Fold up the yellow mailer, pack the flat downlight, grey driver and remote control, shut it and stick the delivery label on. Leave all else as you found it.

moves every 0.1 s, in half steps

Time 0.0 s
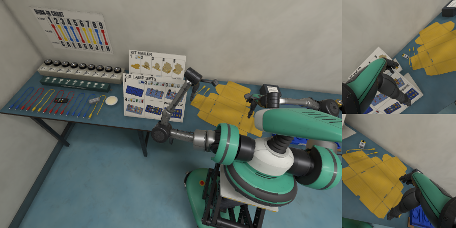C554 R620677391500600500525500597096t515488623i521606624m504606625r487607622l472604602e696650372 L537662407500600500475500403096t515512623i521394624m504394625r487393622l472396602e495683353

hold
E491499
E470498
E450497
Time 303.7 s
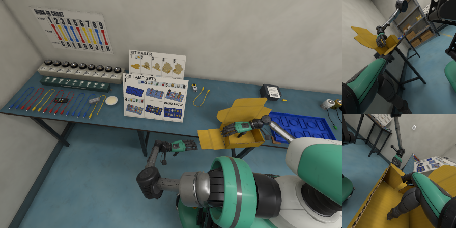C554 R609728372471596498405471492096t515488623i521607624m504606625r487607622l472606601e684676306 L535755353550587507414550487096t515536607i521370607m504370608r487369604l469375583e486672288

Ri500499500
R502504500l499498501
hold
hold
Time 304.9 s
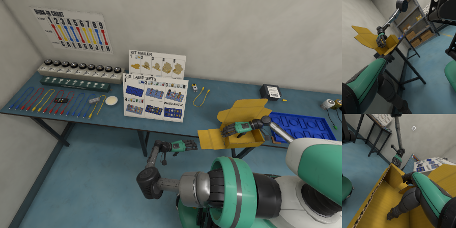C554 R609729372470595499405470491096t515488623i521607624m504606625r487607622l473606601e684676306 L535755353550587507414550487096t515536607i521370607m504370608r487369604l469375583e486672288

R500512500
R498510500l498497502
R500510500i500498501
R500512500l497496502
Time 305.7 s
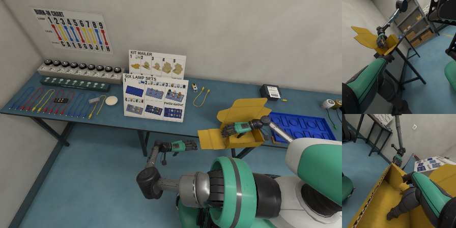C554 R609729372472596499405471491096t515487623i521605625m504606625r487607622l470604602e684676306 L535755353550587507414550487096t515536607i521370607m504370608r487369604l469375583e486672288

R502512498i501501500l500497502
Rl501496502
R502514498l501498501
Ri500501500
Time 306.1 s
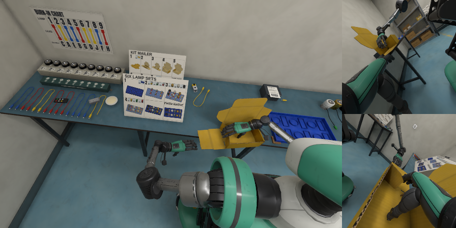C554 R609730372472596498404472492096t515487623i522606624m504606625r487607622l471601604e684676307 L535755353550587507414550487096t515536607i521370607m504370608r487369604l469375583e486672288

Rl501499500
R502512500l501500500 L504500501
Ri499500500l501500500 L523500505500498500500
R502514500 L543500509
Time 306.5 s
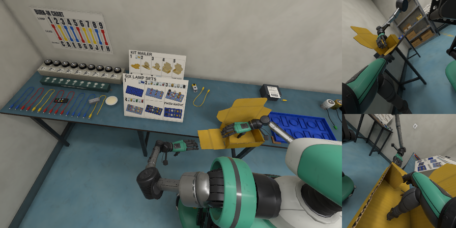C554 R609730372473596498404473492096t515488623i521605624m504606625r487607622l472602603e684676307 L537755353550586508415550487096t515536607i521370607m504370608r487369604l469375583e486673288

R502514498499500504500l500501499 L556500511
Rt500501500l500501499 L556498511
L539482507
L518462502
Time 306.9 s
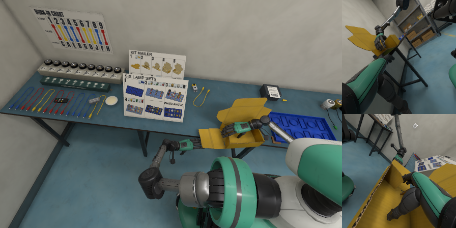C554 R609730372473596498404473492096t515487623i521606624m504606625r487607622l472603602e684676307 L548753355549587508414550487096t515536607i521370607m504370608r487369604l469375583e488674288

Rl500501500 L506450501
Rl500501499 L504448501e471464496
Rt501502501l500498501 L506454503500500500500
Rl500498500 L511460505m499499499
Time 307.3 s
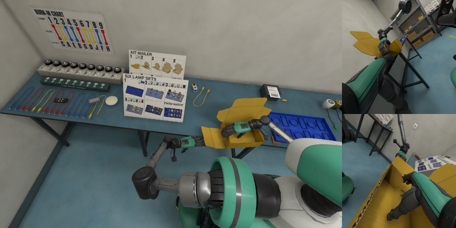C554 R609730372473596498404473492096t515487623i521606624m504606625r487607622l473601604e684676307 L549743355549587508414550486096t515536607i521370607m504370609r487369604l469375583e482668287

L513458506500500502500
Ri501500500l499502499 L515458504
Rl499502498 L519460506499500504500m500499499
Rt501502500l499503498 L523460507499500506500
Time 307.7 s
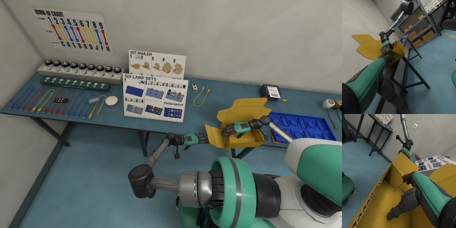C554 R609730372473596498404473492096t515488623i521605624m504606625r487607622l473601604e684676307 L552735356547588508413548486096t515536607i521370607m504370608r487369604l469375583e479662288

Rl498503498 L525460509499500506500
L523462509499500506500
Rt501503501l498504497 L524466511499500508500
L526468511499502508500
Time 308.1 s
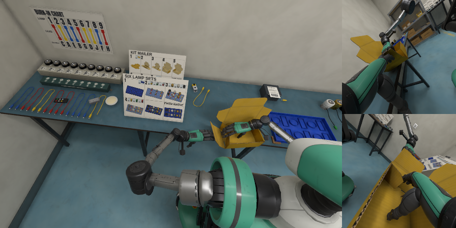C554 R609730372473596498404473492096t515487622i521605625m504606625r487607622l472601604e684676307 L556728357542590507411543486096t515536607i521370607m504370608r487369604l469375583e477658290

Rt501503501i500502500l499505497 L526468513499502508500
Rt501504501l499505497 L526470513497502508500
Rl499505496 L526474513499502506500e502490520
L526478511499502506500
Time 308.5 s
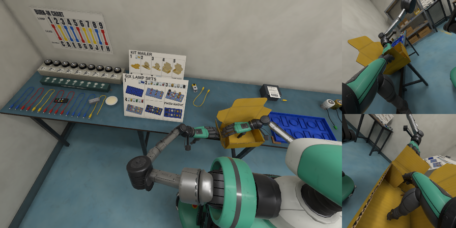C554 R609730372473596498404473492096t515488623i521606624m504606625r487607622l472605602e684676307 L562721360537593505408537487096t515536607i521370607m504370608r487369604l469375583e478656294

L526480513499502504500
R500514498t501504501i500499501 L524484511499502504500
L515490508
Lm500499500
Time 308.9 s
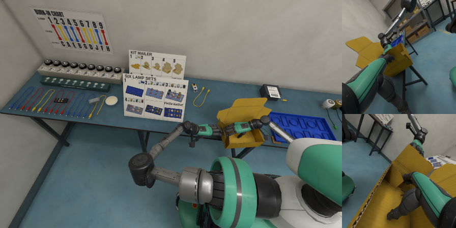C554 R609730372473596498404473492096t515488623i521606624m504606625r487607622l472605602e684676307 L566718362534594504407534488096t515536607i521370607m504370608r487369604l469375583e479656297

hold
Rl498502499 Lm500499500
hold
Ri499499500
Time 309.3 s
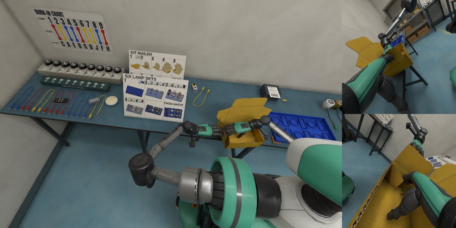C554 R609730372473596498404473492096t515488623i521606624m504606625r487607622l471607601e684676307 L566718362534594505407535488096t515536607i521370607m504369608r487369604l469375583e479656297

hold
Rl500499500
Ri500501500l500498501 L502500502
L502498502
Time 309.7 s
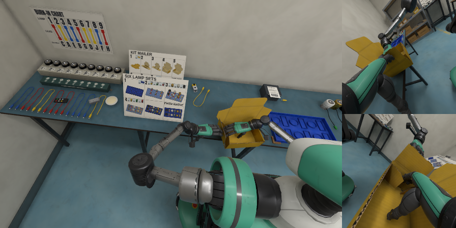C554 R609730372473596498404473492096t515488623i520606624m504606625r487607622l471606601e684676307 L566718362534594505407535488096t515536607i521370607m504369608r487369604l469375583e479656297

Rl500499501
Rl500502499
Rl500499500 Lm500500499
Ri501499501l501497502
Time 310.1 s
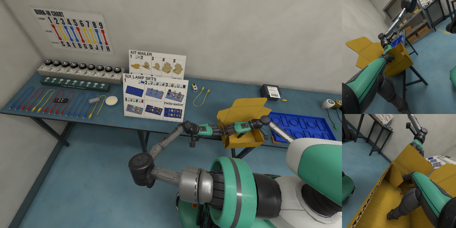C554 R609730372473596498404473492096t515488623i521606624m504606625r487607622l471607601e684676307 L566718362534594505407535488096t515536607i521370607m504370608r487369604l469375583e479656297

hold
Rl500499500
Ri500501500l500497502
Rl500497501
